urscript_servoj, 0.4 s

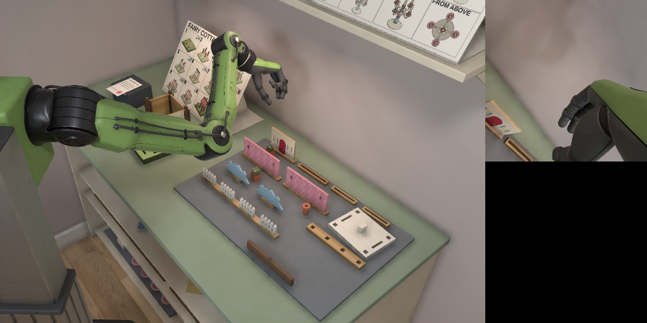R joints 33 50 87 -102 18, 482 -601 1092, -33 -36 -88, 66 -75 6, 28, tips 15 26 124, 24 68 125, 6 69 125, -10 40 66. Torso joints 756. Base. Camera -734 -521 1859, 77 1 -64, 2 -100 1
servoj([0.5846, 0.8655, 1.5217, -1.7763, 0.3150])
rq_move(181)
set_thumb([0.015, 0.026, 0.124])
set_index([0.024, 0.068, 0.125])
set_middle([0.006, 0.069, 0.125])
set_ring([-0.010, 0.040, 0.066])
set_torso([0.756])
set_base([0.000, 0.000, 0.0000])

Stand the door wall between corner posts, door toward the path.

servoj([0.6209, 0.8240, 1.3113, -1.5932, 0.3352])
set_thumb([0.015, 0.025, 0.124])
set_base([0.000, 0.000, -0.0004])
